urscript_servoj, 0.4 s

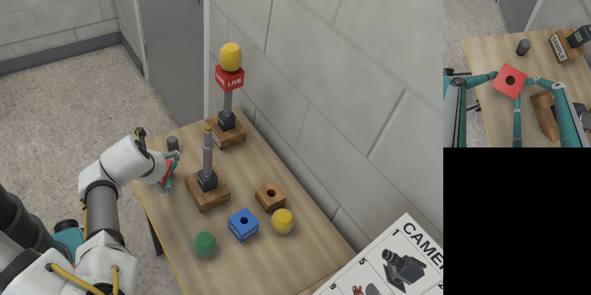R joints 56 55 -107 125 19 -45 140, 447 -72 40, 35 39 -85, 73 -68 -1, 50, tips 0 -53 200, 17 11 199, -18 10 199. Torso joints 414. Camera 305 -649 864, 30 56 -77, 90 -43 3
servoj([0.9770, 0.9609, -1.8694, 2.1891, 0.3272, -0.7788, 2.4513])
rq_move(183)
set_thumb([0.000, -0.053, 0.200])
set_index([0.017, 0.011, 0.199])
set_middle([-0.018, 0.010, 0.199])
set_torso([0.414])

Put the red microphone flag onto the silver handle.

servoj([1.0981, 0.9994, -1.8159, 2.3883, 0.4393, -0.9917, 2.5561])
rq_move(205)
set_thumb([0.000, -0.041, 0.200])
set_index([0.015, 0.001, 0.197])
set_middle([-0.016, 0.003, 0.198])
